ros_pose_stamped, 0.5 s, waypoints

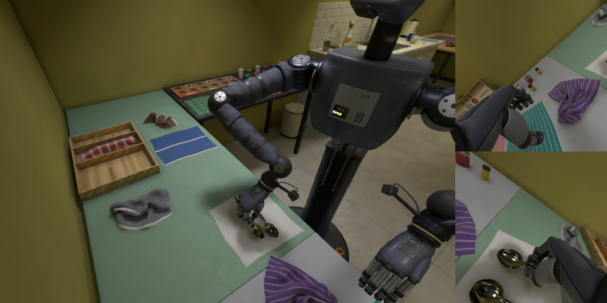R 475 -106 59, 1 3 -100, 92 -40 0, 0, tips 16 40 124, 21 53 125, 4 52 123, -10 40 109, -21 40 59. L 482 251 187, 17 0 -99, -95 27 -16, 60, tips 15 -10 124, 21 -84 126, 4 -84 125, -12 -84 121, -27 -87 109. Base. Camera 890 148 732, -59 -53 -61, -68 74 2
right_pose: {position: {x: 0.4754, y: -0.1064, z: 0.0588}, orientation: {x: -0.835, y: -0.550, z: -0.013, w: 0.009}}
right_gripper: {position: 0.0000}
right_thumb: {thumb_x: 0.0160, thumb_y: 0.0402, thumb_z: 0.1237}
right_index: {index_x: 0.0208, index_y: 0.0529, index_z: 0.1247}
right_middle: {middle_x: 0.0040, middle_y: 0.0524, middle_z: 0.1233}
right_ring: {ring_x: -0.0104, ring_y: 0.0400, ring_z: 0.1085}
right_little: {little_x: -0.0214, little_y: 0.0395, little_z: 0.0593}
left_pose: {position: {x: 0.4818, y: 0.2511, z: 0.1875}, orientation: {x: -0.602, y: 0.794, z: -0.052, w: 0.068}}
left_gripper: {position: 0.0597}
left_thumb: {thumb_x: 0.0151, thumb_y: -0.0096, thumb_z: 0.1245}
left_index: {index_x: 0.0210, index_y: -0.0842, index_z: 0.1257}
left_middle: {middle_x: 0.0042, middle_y: -0.0845, middle_z: 0.1254}
left_ring: {ring_x: -0.0124, ring_y: -0.0844, ring_z: 0.1213}
left_little: {little_x: -0.0275, little_y: -0.0869, little_z: 0.1091}
base: {forward: 0.0000, left: 0.0000, turn_left: 0.000}

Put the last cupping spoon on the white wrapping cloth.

right_pose: {position: {x: 0.4278, y: -0.0880, z: 0.0508}, orientation: {x: -0.839, y: -0.545, z: -0.013, w: 0.010}}
right_thumb: {thumb_x: 0.0161, thumb_y: 0.0419, thumb_z: 0.1231}
right_index: {index_x: 0.0207, index_y: 0.0515, index_z: 0.1242}
right_middle: {middle_x: 0.0040, middle_y: 0.0524, middle_z: 0.1232}
right_ring: {ring_x: -0.0109, ring_y: 0.0402, ring_z: 0.1079}
right_little: {little_x: -0.0213, little_y: 0.0389, little_z: 0.0596}
left_pose: {position: {x: 0.4818, y: 0.2509, z: 0.1877}, orientation: {x: -0.602, y: 0.794, z: -0.052, w: 0.068}}
left_gripper: {position: 0.0600}
left_thumb: {thumb_x: 0.0152, thumb_y: -0.0095, thumb_z: 0.1245}
left_index: {index_x: 0.0210, index_y: -0.0844, index_z: 0.1257}
left_middle: {middle_x: 0.0043, middle_y: -0.0848, middle_z: 0.1253}
left_ring: {ring_x: -0.0124, ring_y: -0.0844, ring_z: 0.1212}
left_little: {little_x: -0.0278, little_y: -0.0873, little_z: 0.1090}
